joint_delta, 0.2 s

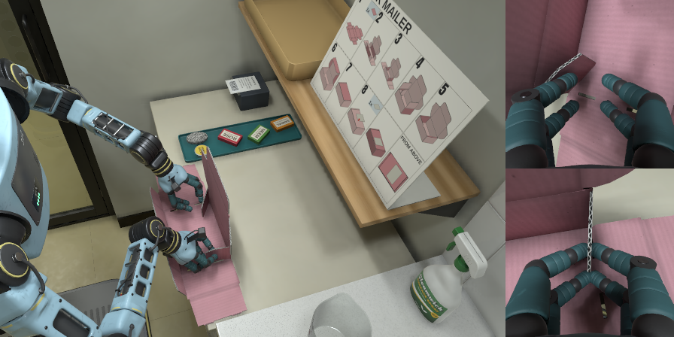R joints 26 30 -71 107 -6 -80 171, 455 -95 827, 65 -9 -76, -13 -99 0, 0, tips 19 -6 127, 19 6 128, -19 6 128, -19 -4 127. L joints 15 40 -48 112 28 -57 63, 454 91 842, 46 -36 -81, -89 -24 -40, 26, tips 18 21 131, 19 -21 131, -19 -21 131, -19 21 131. Torso joints 761. Base. Camera 340 -638 1906, 24 58 -78, 95 -31 6

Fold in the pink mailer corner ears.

R499496497480504514499500t499515492i500475483m500476484r500523485 L489596529521632520439501t500500501i500500500m500500500r500500500 T499 B500500500
